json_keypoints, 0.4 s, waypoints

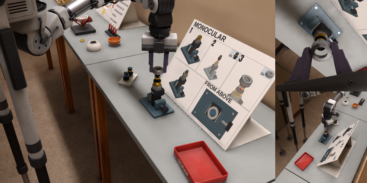R 531 -319 161, 0 0 -100, 69 -72 0, 35. Base. Camera -81 -909 613, 56 63 -54, 75 -66 1
{"arm": {"points": [530.5, -318.2, 281.4, 511.7, -298.9, 161.3, 549.6, -338.3, 161.4]}, "base": [0.0, 0.0, 0.000]}

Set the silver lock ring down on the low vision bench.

{"arm": {"points": [493.7, -230.4, 273.6, 486.1, -223.0, 153.7, 500.7, -238.1, 153.6]}}
